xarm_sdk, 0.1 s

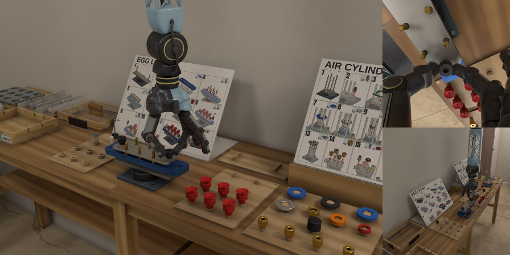R 603 -90 898, 0 0 -100, 82 -57 0, 19, tips 0 -23 175, 30 95 176, 0 19 178, -30 95 176. Base. Camera -279 -722 1381, 79 50 -36, 53 -85 -1
arm.set_servo_cartesian([602.6, -90.5, 898.0, -179.8, 0.1, 55.1])
arm.set_gripper_position(106)
arm.move_thumb(0.0, -23.0, 175.1)
arm.move_index(30.3, 94.9, 176.3)
arm.move_middle(0.0, 19.2, 177.6)
arm.move_ring(-30.3, 94.5, 176.4)
base.move(0.0, 0.0, 0.0)

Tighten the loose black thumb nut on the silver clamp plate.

arm.set_servo_cartesian([603.1, -89.2, 898.1, -179.7, 0.1, 53.1])
arm.set_gripper_position(23)
arm.move_thumb(0.0, -13.2, 171.5)
arm.move_index(30.3, 94.7, 176.4)
arm.move_middle(0.0, 3.4, 171.7)
arm.move_ring(-30.3, 94.4, 176.5)
